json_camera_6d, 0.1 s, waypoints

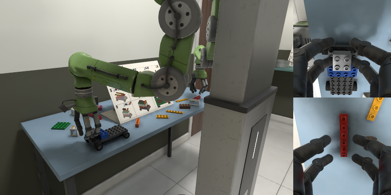R 344 -43 1259, 0 95 31, -76 -20 62, 32, tips 18 -24 147, 18 24 147, -18 24 146, -18 -24 147. L -221 134 707, -1 95 31, -69 -23 69, 22, tips 18 19 146, 18 -19 146, -18 -20 146, -18 20 147. Base. Camera 413, 0 -95 -31
{"right": {"position": [0.344, -0.043, 1.259], "rotation": [-0.651, 0.232, -0.723, -0.759, -0.201, 0.619], "gripper": 0.032, "thumb": [0.018, -0.024, 0.147], "index": [0.018, 0.024, 0.147], "middle": [-0.018, 0.024, 0.146], "ring": [-0.018, -0.024, 0.147]}, "left": {"position": [-0.221, 0.134, 0.707], "rotation": [-0.726, 0.212, -0.655, -0.688, -0.230, 0.688], "gripper": 0.022, "thumb": [0.018, 0.019, 0.146], "index": [0.018, -0.019, 0.146], "middle": [-0.018, -0.020, 0.146], "ring": [-0.018, 0.020, 0.147]}, "base": [0.000, 0.000, 0.000]}

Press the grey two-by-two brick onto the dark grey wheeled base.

{"right": {"position": [0.344, -0.030, 1.262], "rotation": [-0.650, 0.239, -0.722, -0.760, -0.201, 0.618], "gripper": 0.033, "thumb": [0.018, -0.024, 0.147], "index": [0.018, 0.024, 0.147], "middle": [-0.018, 0.025, 0.147], "ring": [-0.018, -0.024, 0.147]}, "left": {"position": [-0.220, 0.136, 0.706], "rotation": [-0.727, 0.208, -0.655, -0.687, -0.228, 0.690], "gripper": 0.023, "thumb": [0.018, 0.019, 0.146], "index": [0.018, -0.019, 0.146], "middle": [-0.018, 0.015, 0.128], "ring": [-0.018, -0.015, 0.128]}, "base": [0.000, 0.000, 0.000]}
